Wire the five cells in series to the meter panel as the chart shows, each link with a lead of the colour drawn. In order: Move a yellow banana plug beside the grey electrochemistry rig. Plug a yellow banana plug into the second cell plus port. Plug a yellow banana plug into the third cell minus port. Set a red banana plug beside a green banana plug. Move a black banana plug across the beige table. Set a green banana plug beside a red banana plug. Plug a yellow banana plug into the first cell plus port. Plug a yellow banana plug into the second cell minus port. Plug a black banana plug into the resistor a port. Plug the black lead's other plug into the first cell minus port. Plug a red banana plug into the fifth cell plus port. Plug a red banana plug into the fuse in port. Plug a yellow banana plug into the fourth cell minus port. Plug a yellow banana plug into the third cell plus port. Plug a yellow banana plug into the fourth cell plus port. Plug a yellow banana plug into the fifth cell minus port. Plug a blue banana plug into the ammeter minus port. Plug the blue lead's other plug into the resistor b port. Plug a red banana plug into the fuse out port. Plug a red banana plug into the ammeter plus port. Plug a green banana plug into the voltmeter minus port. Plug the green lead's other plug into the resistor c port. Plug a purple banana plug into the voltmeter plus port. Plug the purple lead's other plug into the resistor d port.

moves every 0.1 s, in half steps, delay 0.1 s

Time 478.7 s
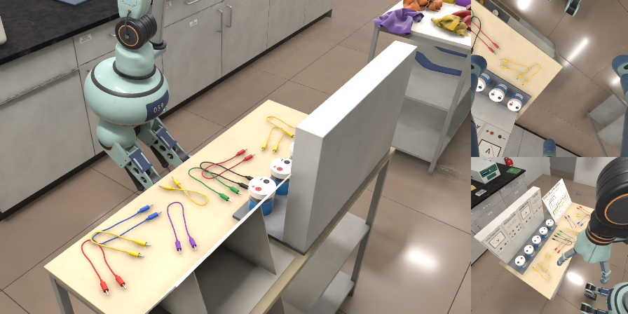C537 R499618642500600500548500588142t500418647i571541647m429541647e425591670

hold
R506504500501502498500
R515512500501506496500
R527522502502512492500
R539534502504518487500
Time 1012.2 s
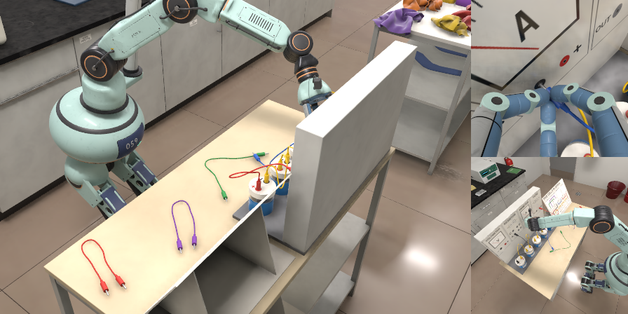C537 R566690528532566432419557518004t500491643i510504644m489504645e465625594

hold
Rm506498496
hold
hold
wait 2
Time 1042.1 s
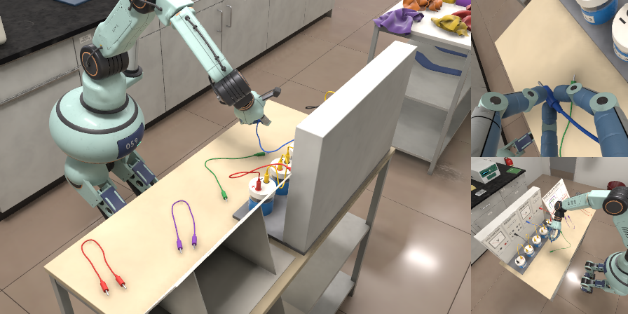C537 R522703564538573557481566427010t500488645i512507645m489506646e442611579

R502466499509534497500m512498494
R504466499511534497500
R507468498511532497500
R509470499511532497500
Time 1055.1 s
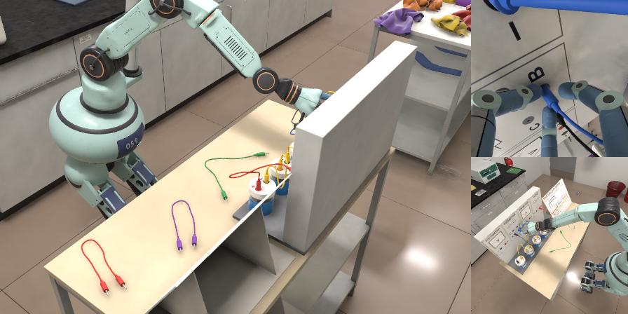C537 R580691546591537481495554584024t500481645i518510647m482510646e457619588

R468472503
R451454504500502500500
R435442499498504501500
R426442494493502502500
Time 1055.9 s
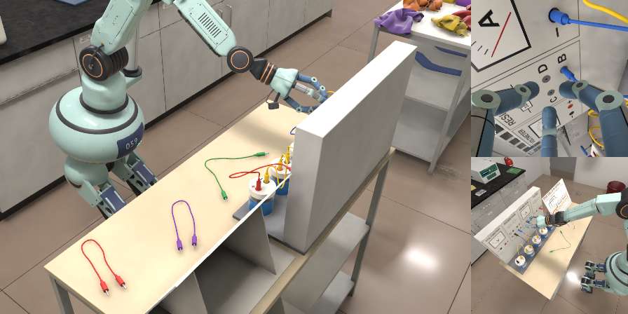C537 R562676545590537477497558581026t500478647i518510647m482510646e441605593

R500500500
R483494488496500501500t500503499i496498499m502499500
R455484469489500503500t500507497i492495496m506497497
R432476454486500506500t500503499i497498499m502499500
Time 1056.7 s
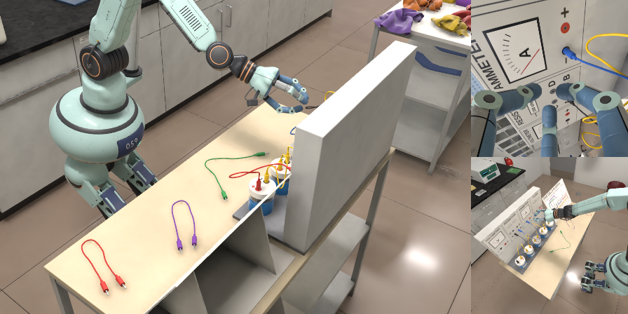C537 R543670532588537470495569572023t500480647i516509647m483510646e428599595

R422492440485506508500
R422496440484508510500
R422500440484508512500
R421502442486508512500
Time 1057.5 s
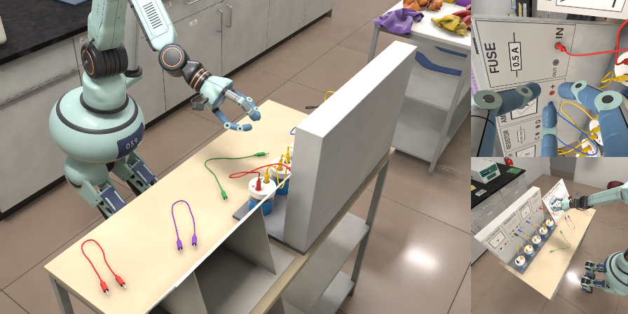C537 R509670507578541453490582556024t500480647i517510646m483510647e419595595

R429518438490508514500
R427520438490506514500
R427522438491506514500
R429522438491506514500
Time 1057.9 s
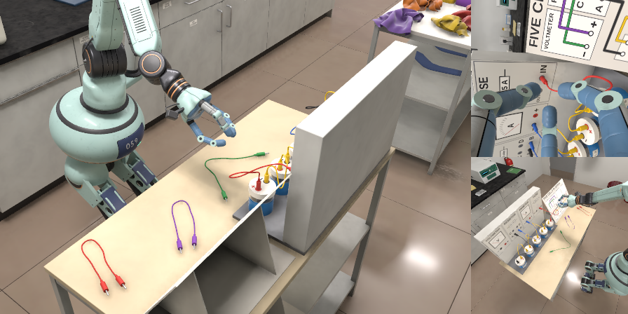C537 R493674493572545447484585550024t500480647i517510646m483510647e418596591

R433524438491506514500
R433526440491506514500
R430526441493504515500
R430528441493502515500
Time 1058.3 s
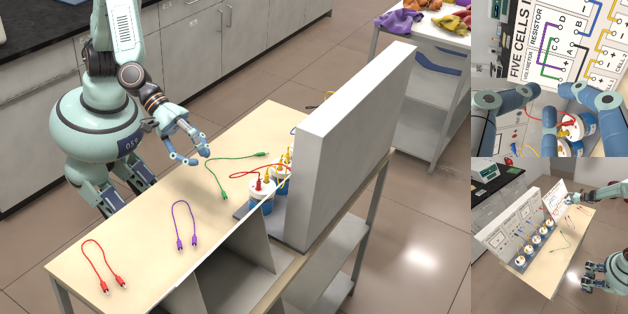C537 R478680480565549441477586546024t500480647i517510646m483510647e418599584

R431536439495502515500
R435542438495502515500
R435548438498500514500
R439552441498500514500
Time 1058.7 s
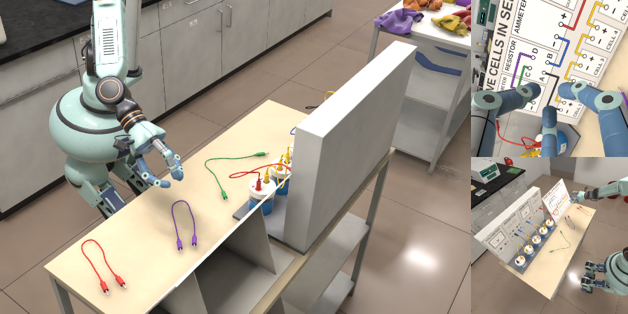C537 R463688467559554439468584543024t500480647i517510646m483510647e416603572

R443558441498500512500
R450562445498498512500
R451566449500496513500
R452568452501498511500
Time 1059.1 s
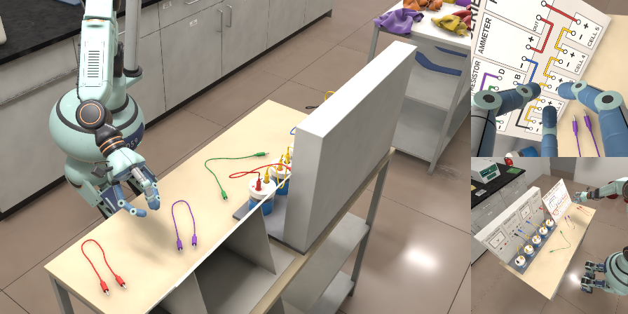C537 R451701455555559440459581542024t500480647i517510646m483510647e413612559

R451568454502502507500
R454574459505506504500
R459582462508506502500
R466584469506506502500
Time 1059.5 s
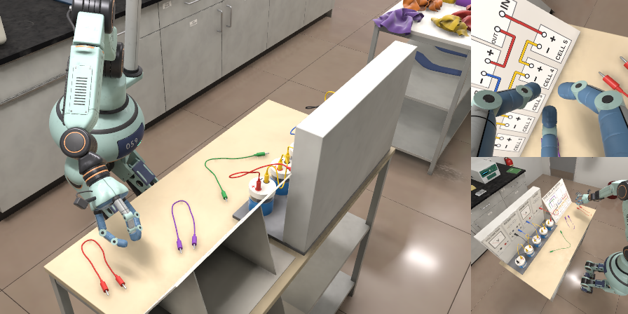C537 R440717445551563442456577545024t500480647i517510646m483510647e410623547

R472578477506506502500
R479564485506504502500
R486546490504502501500
R494528494502502501500
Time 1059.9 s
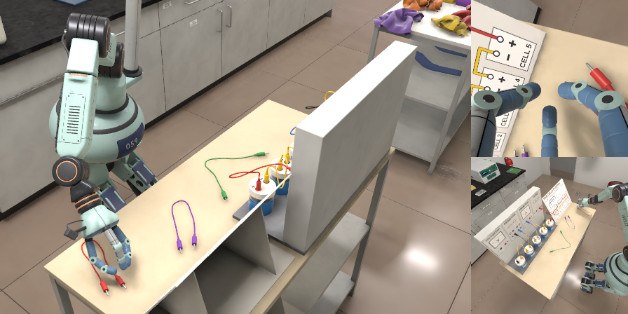C537 R435732440549566443456575550024t500480647i517510646m483510647e408632539

R499510498
hold
hold
R496510507499502498500
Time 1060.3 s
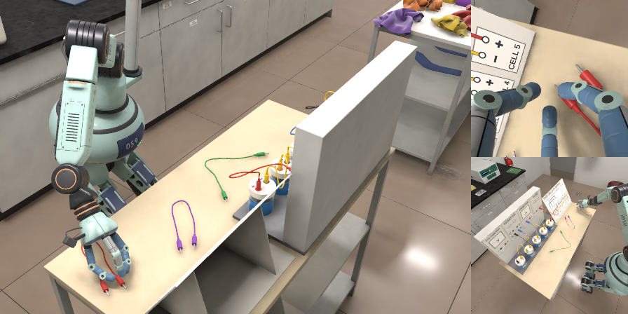C537 R434735440548567443457574551024t500480647i517510646m483510647e408633539

R493518510497502497500
R493518508
R497514503
R499512502
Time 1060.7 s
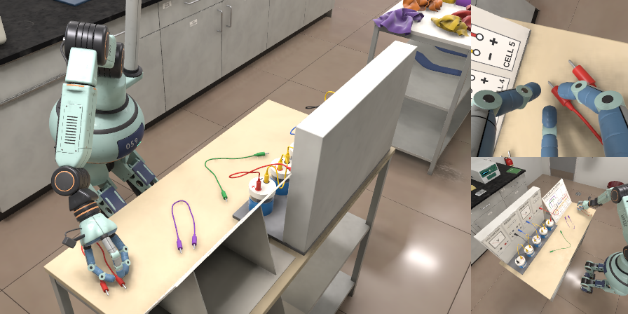C537 R433738442549565442458576550024t500480647i517510646m483510647e408634538

R500510500
R500508500
R498506499
R500506500
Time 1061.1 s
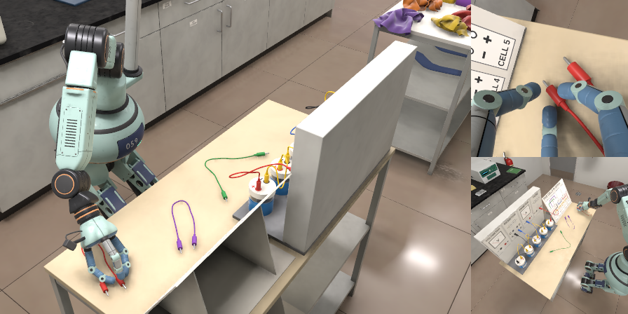C537 R433740442549565442458576550023t500480647i517509646m483510647e408635537

R500506500
R500506500
hold
R500504500m500501500
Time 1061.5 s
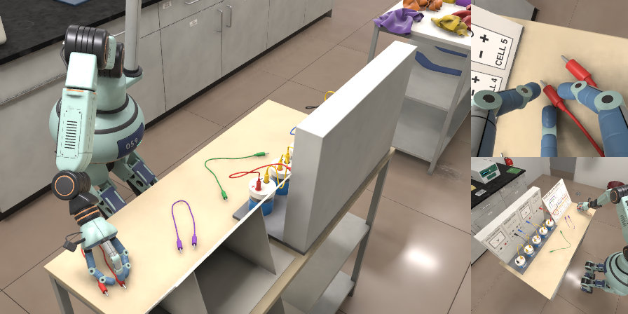C537 R433741442549565442458576550023t500480647i517509646m483509646e408636537

R500506500
hold
Ri501502501
Ri501503501
Rm501503501
Rm501504501
Ri501504502
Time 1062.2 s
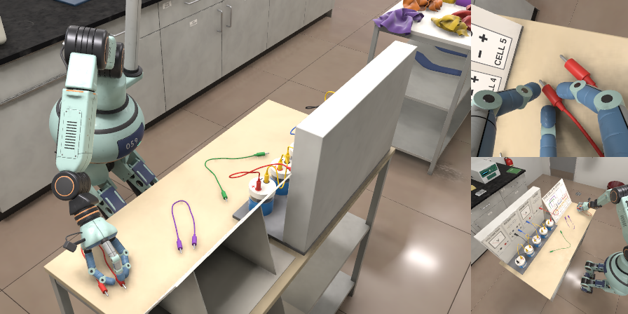C537 R433741442549565442458576550022t500480647i517508646m483508646e408636537

R501504498t500501500i500503501m501503501
R499506498t500504499i496499499m505499499
R499508498t500507498i492497497m508497497
R501508498t500509496i490495495m511495495
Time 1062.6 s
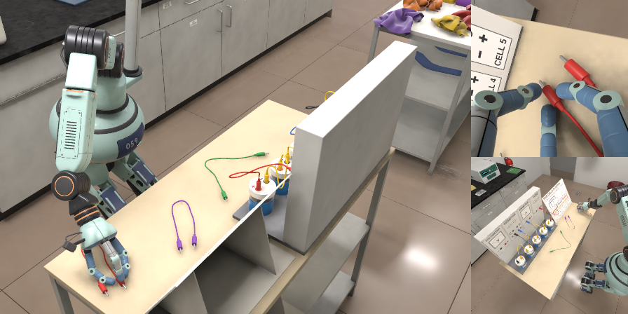C537 R433742442549565442458576550015t500483646i514506645m486506645e408637536

R501506498t500507497i491496496m509496496
Rt500505498
hold
Rm508499497
Ri492499497
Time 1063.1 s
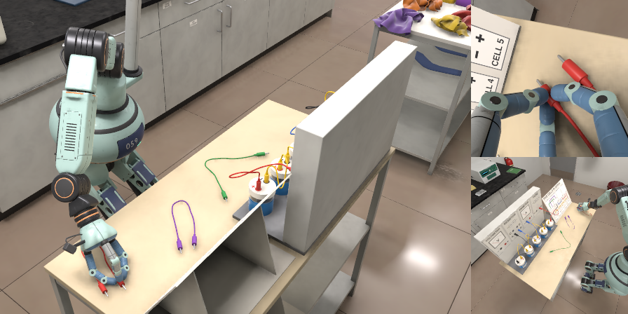C537 R433742441549565442458576550007t500490643i512504644m488504644e408637536

hold
hold
hold
hold
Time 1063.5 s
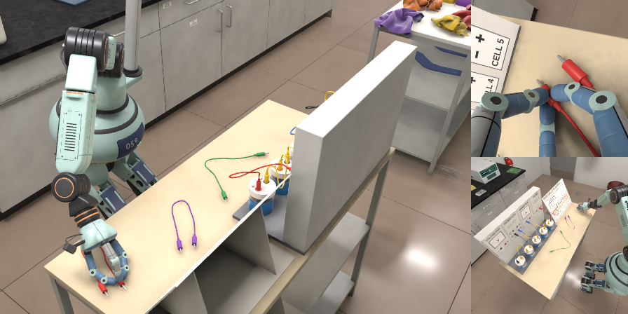C537 R433742441549565442458576550007t500490643i512504644m488504644e408637536

R499502502
hold
R502504501
hold
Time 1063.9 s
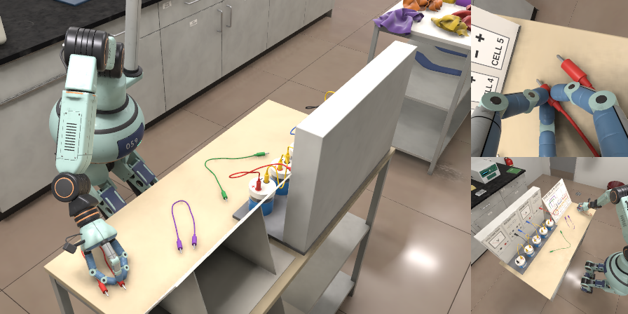C537 R433742442549565442458576550007t500490643i512503644m488503644e408637536

hold
hold
hold
R500500500
R500494500
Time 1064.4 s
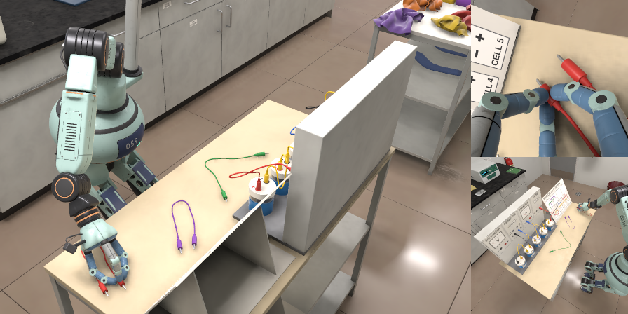C537 R433742442549565442458576550007t500490643i512503644m488503644e408637536

R501488498
R501480498
R501478498i491499496
R500478500m508499496
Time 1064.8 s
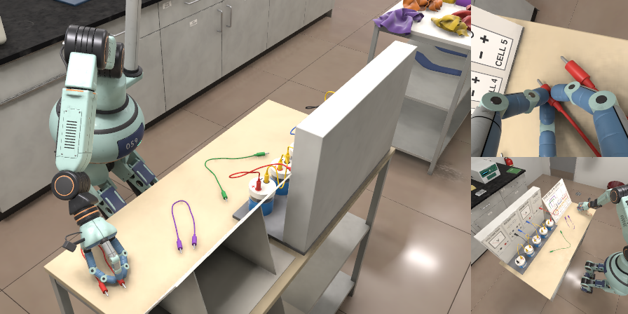C537 R433739441549565442458576550007t500490643i512504644m488504645e408635537

R500484500
R500488500
R500494500
hold
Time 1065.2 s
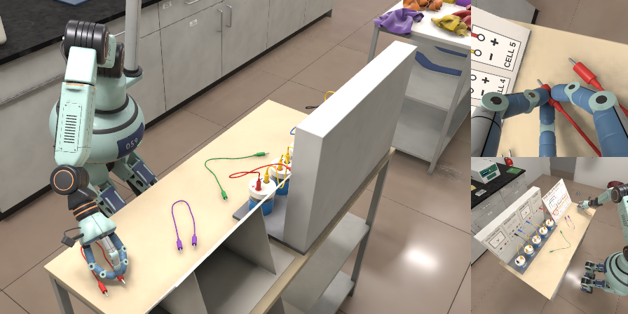C537 R433736441549565442458576550007t500491643i512504644m488504644e408633539

hold
R500488500499502504500
R501474502497504510500
R503454505497506518500
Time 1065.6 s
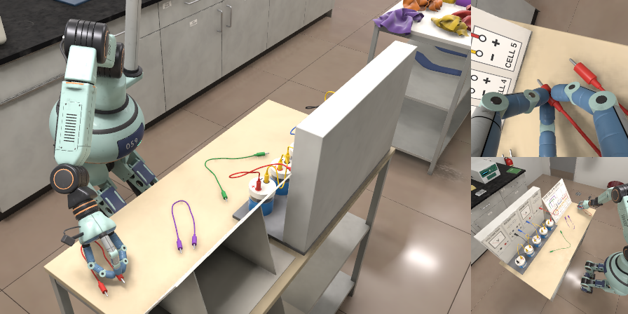C537 R433734441547566441457575550007t500491643i512504644m488504644e409630540

R503438505494508525500
R503426505491510529500m509500496
R505422506491512531500
R508418507489516530500
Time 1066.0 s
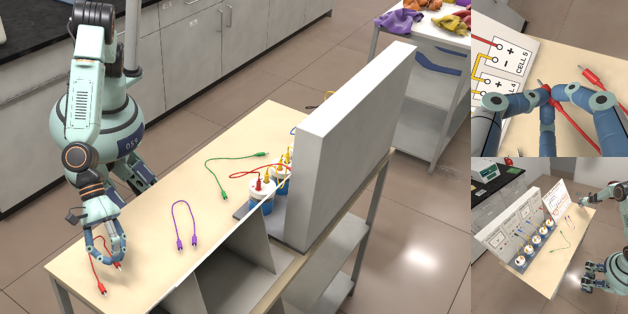C537 R433721442530570435447569549007t500491643i512504644m488504644e414619551

R510420507485516527500i492498497m508498497
R506432506485514521500
R501462504490510512500
R499488502
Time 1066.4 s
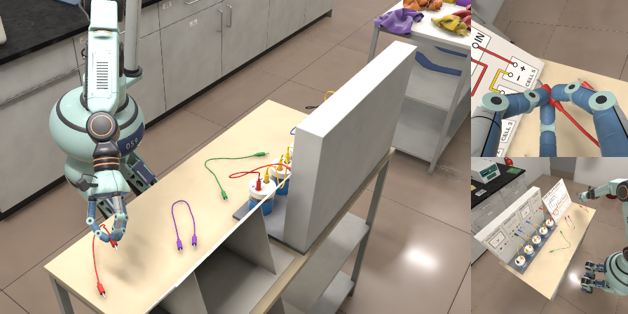C537 R434705443511567426441564549007t500491643i512504645m488504645e418612560

hold
hold
R503492503498502506500
R505478504495506509500
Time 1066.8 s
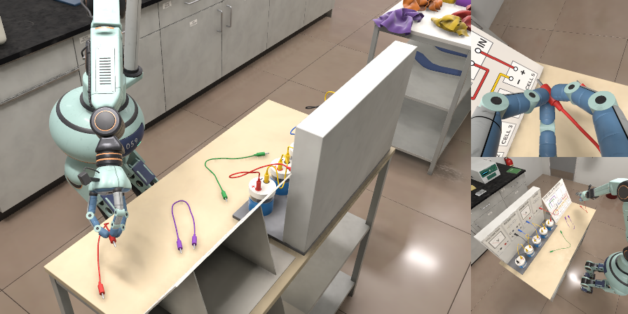C537 R433704444509567426441563549007t500491643i512504645m488504645e418612561

R508460502490510514500
R510446503486514517500
R510434507482516518500
R510428509478518516500
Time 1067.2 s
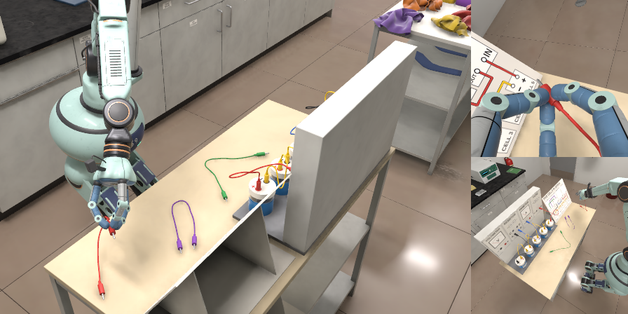C537 R435695444496561421438561549007t500491643i512504645m488504645e421609566

R508432509473516513500m508499496
R508438509472512510500
R507440511469510507500
R507440512467508505500
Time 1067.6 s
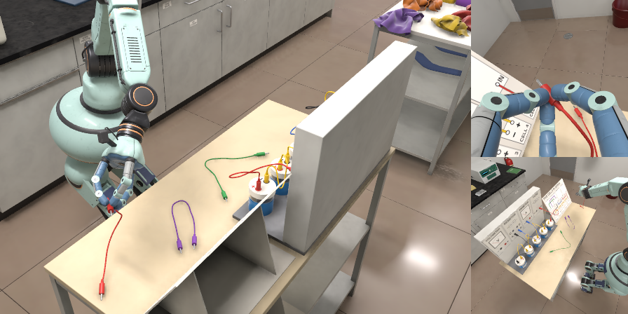C537 R436680446483544412437564544006t500491643i512504645m488504645e423606572

R510436514465504504500
R512434516465502504500
R513436519466498502500
R514436521466496500500
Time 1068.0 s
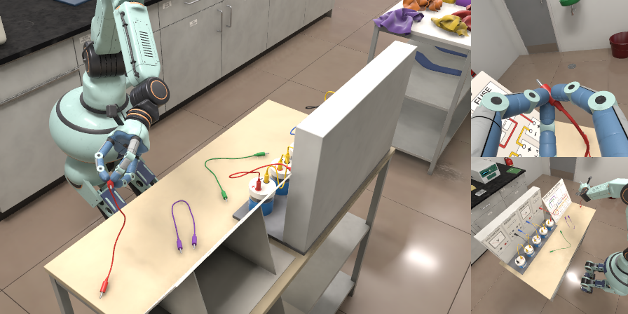C537 R438665449480519404437572528006t500491643i512504645m488504644e424603577

R521438527466496500500
R528442538470496501500
R537452551479496502500
R544462562485496502500
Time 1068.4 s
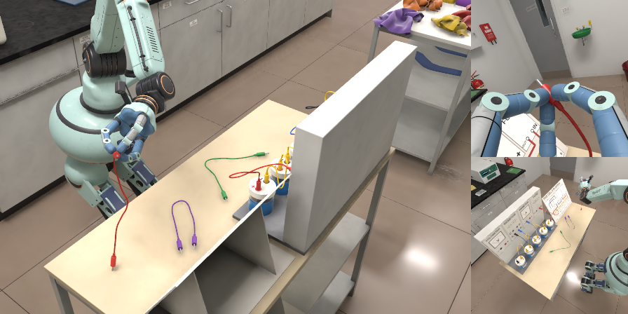C537 R443652456483498401436576509006t500491643i512504645m488504644e424601582

R548472567491496501500
R551478566496496501500
R548482567498494499500
R546486569501492498500
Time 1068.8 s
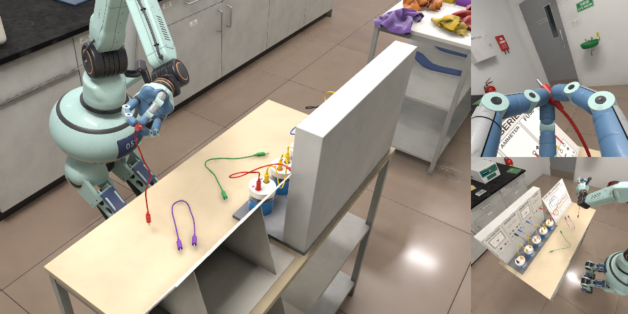C537 R454645470487492401435576502006t500491643i512504645m489503644e423598591

R545488570501492498500
R546492569500492500500
R548494569502492501500
R549496572502492501500
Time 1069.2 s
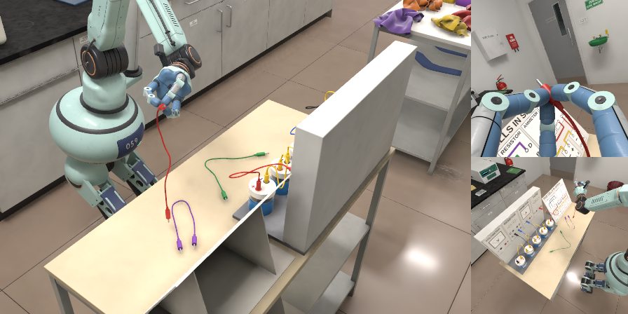C537 R464643486493492401436576498006t500491643i512504645m489503644e421595599

R550498574501492502500
R549502572501492504500
R549500572501492504500
R551498572501492502500
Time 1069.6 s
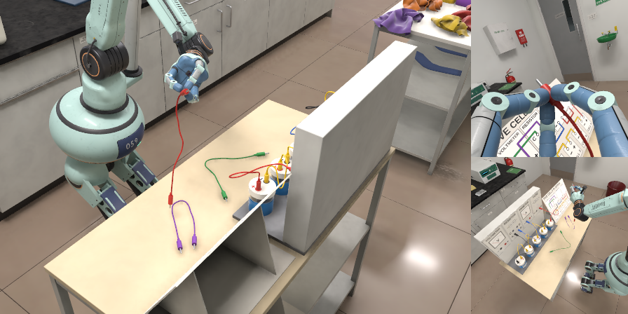C537 R475643502499493400434575495006t500491643i512504645m489503644e419594603

R552500570503492505500
R552502570503492505500
R550500570503492505500
R550500568506492506500
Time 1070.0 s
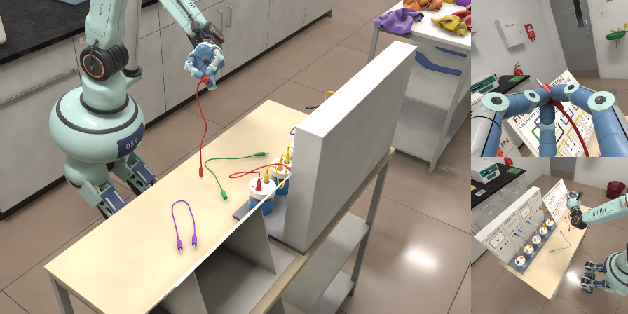C537 R487642517505494400433573492006t500491643i511503645m489503644e419593605

R556506563512490508500
R561516552516490509500
R563532526517492512500
R565546499521492515500
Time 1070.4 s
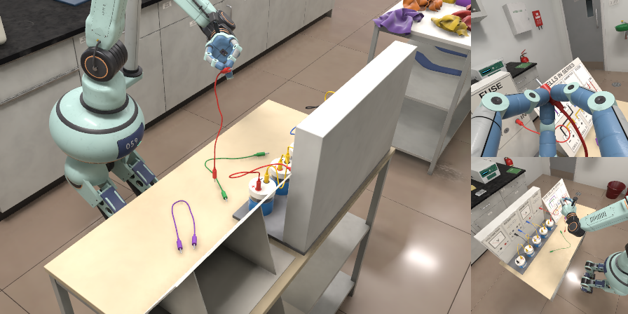C537 R499645530511504401429570495006t500491643i511503645m489503644e423594606

R560552475520492517500
R555552463518490516500
R553552458519488514500
R555556456517488514500t500502500i492498497m508498497
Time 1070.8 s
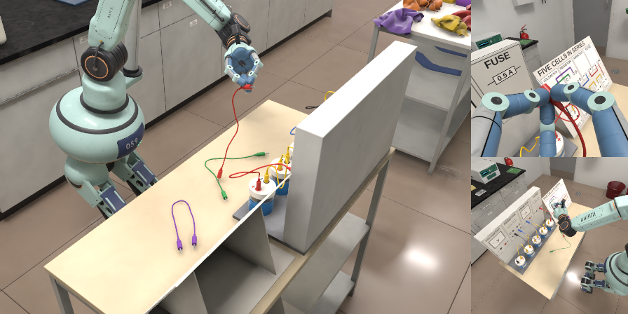C537 R512657524516519403421561499005t500491643i511503644m489503644e432598603

R486486512495502496500
hold
Ri493499496
hold
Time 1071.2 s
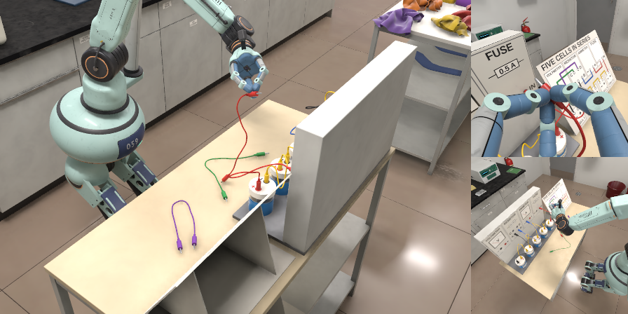C537 R511656525516519403421562499003t500492643i510503645m490503644e431598603

hold
hold
R522524484506496506500
R547550464515492511500
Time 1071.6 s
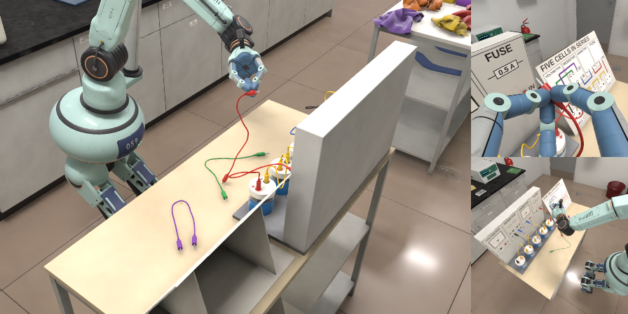C537 R512657525516519403421561499003t500492643i510503644m490503644e432598603

R557562457517488514500
R552558460515484511500
R548554460517482507500
R544556459517482505500
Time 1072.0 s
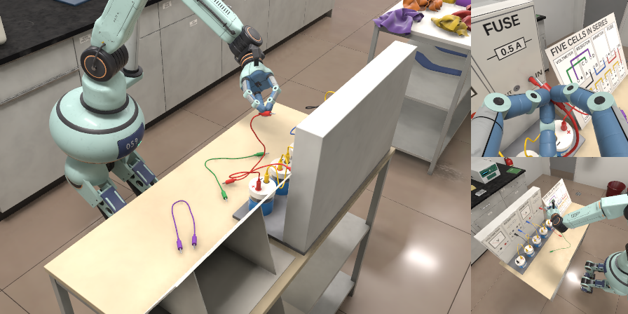C537 R524670515522533408416554499003t500492643i510503644m490503644e441604597

R545560455515482505500
R546564453514484502500
R545560457511488497500
R545554464509492497500
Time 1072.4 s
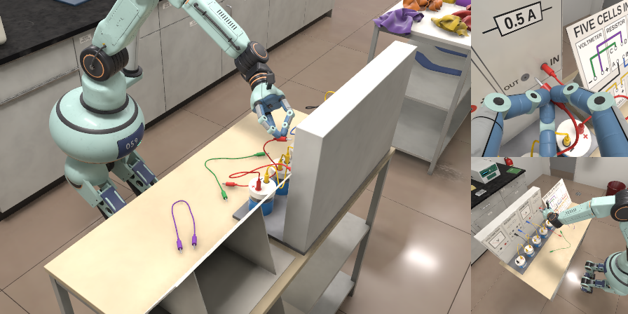C537 R534683506531543415415552495003t500492643i510503644m490503644e449611590

R533538475505496497500
R522526484503496497500
R511510493
hold
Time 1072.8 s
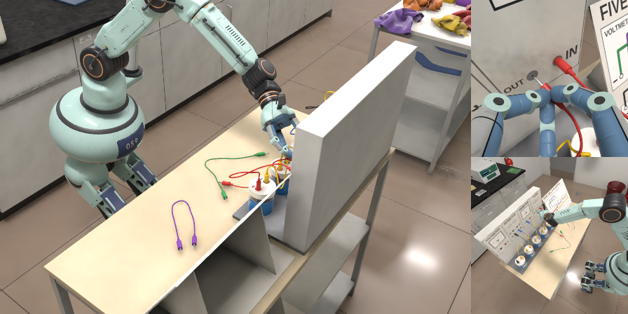C537 R540691501535546418416554495003t500492643i510503644m490503644e453616586

R500500500
hold
hold
hold
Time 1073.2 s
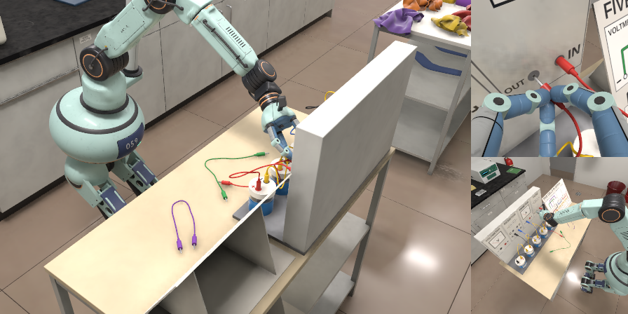C537 R541691501535546418416554495003t500492643i510503644m490503644e453616586

hold
hold
hold
hold
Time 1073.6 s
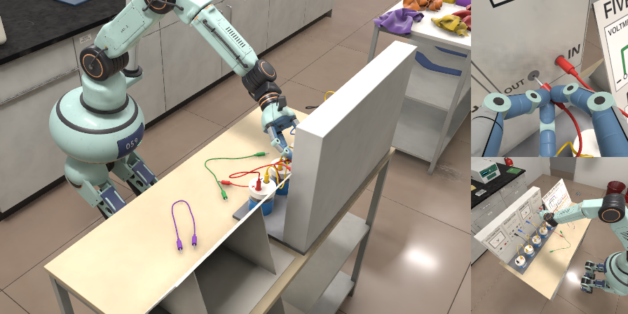C537 R541691501535546418416554495003t500492643i510503644m490503644e453616586

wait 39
R500500500502502501500
R502498499503502503500
R505496497504504507500
R505498497505506510500
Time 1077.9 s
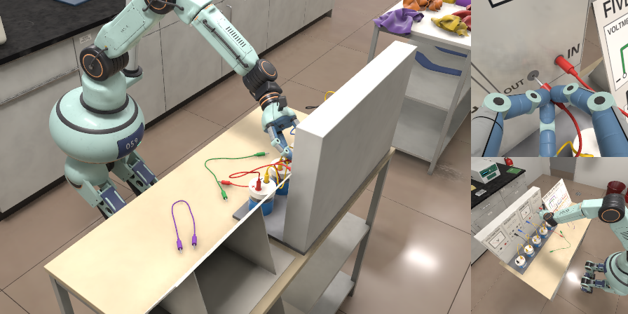C537 R541691501533547418415553496003t500492643i510503644m490503644e454617586

R504498499507506511500
R504498499509506513500
R504498499509506513500
R504500499509506511500
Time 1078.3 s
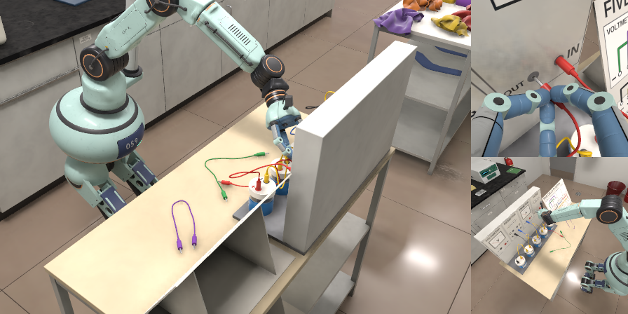C537 R541691500525554420411545503003t500492643i510503644m490503644e456619586

R502500499506506508500
R502500499503504505500
hold
R500498500502500501500
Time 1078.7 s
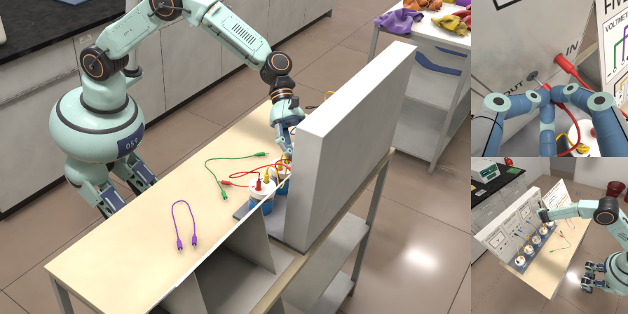C537 R542691500519559421409541508003t500492643i510503644m490503644e458621585

hold
hold
hold
hold
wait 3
